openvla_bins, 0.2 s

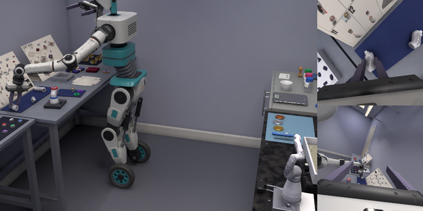R -581 -660 2828, -55 39 -74, -82 -40 40, 128. L -922 4 2581, -29 87 40, 75 -5 66, 33. Base. Camera 1041, 0 -92 -39

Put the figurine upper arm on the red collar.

128 128 128 128 128 128 255 128 127 127 128 128 128 1 128 128 128
